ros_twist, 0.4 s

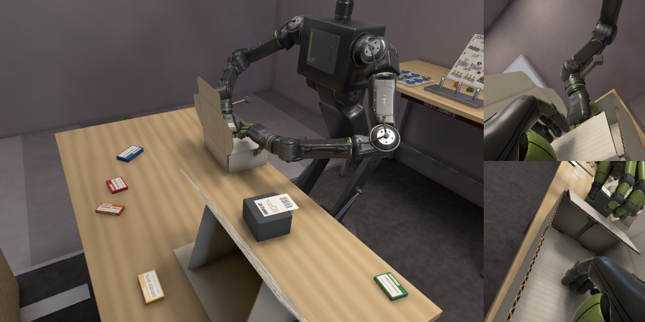R 439 -91 16, 2 1 -100, 24 97 1, 71, tips 13 2 124, 21 88 125, 4 87 125, -13 90 122, -28 91 108. L 441 54 110, 9 -68 -73, -10 72 -68, 63, tips 15 4 125, 21 -73 125, 4 -75 125, -12 -72 122, -27 -75 109. Base. Camera 1045 998 729, -44 -72 -53, -87 50 3

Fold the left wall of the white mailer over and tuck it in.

right_twist: {linear: {x: 0.000, y: 0.000, z: 0.000}, angular: {x: 0.00, y: 0.00, z: 0.00}}
right_gripper: {position: 0.068}
right_thumb: {thumb_x: 0.000, thumb_y: 0.000, thumb_z: 0.000}
right_index: {index_x: 0.000, index_y: 0.000, index_z: 0.000}
right_middle: {middle_x: 0.000, middle_y: 0.000, middle_z: 0.000}
right_ring: {ring_x: 0.000, ring_y: 0.000, ring_z: 0.000}
right_little: {little_x: 0.000, little_y: 0.000, little_z: 0.000}
left_twist: {linear: {x: -0.003, y: 0.004, z: -0.021}, angular: {x: 0.19, y: 0.03, z: -0.10}}
left_gripper: {position: 0.051}
left_thumb: {thumb_x: 0.000, thumb_y: -0.005, thumb_z: 0.000}
left_index: {index_x: 0.000, index_y: 0.005, index_z: 0.000}
left_middle: {middle_x: 0.000, middle_y: 0.006, middle_z: 0.000}
left_ring: {ring_x: 0.000, ring_y: 0.009, ring_z: 0.000}
left_little: {little_x: 0.000, little_y: 0.006, little_z: 0.000}
cmd_vel: {linear: {x: 0.000, y: 0.000}, angular: {z: 0.000}}
